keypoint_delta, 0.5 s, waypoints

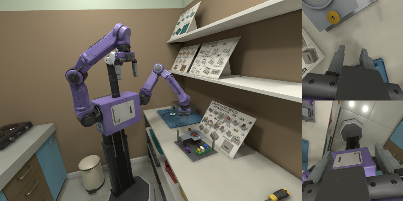R -133 84 744, 0 100 0, -71 0 -70, 94. L 243 550 1068, -1 100 0, -94 -1 34, 36. Base. Camera 682, -2 30 95, 100 8 0

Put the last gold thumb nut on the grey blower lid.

R499500498501500501501501501 L454513637505500457499499547 B500500500
